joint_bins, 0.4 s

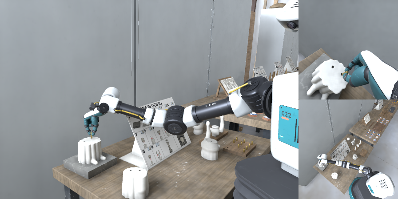R joints 51 46 54 15 -69 25, 538 -699 161, 3 -4 -100, 64 -77 5, 0, tips 16 37 124, 17 55 125, 6 45 63, -10 43 56, -22 42 51. Torso joints 256. Base. Camera 683 432 585, -36 -91 -22, -93 36 1

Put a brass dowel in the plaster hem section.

125 127 126 128 133 129 0 128 128 128 128 128 128 128 128 128 128 128 128 128 128 128 128 128 128 128
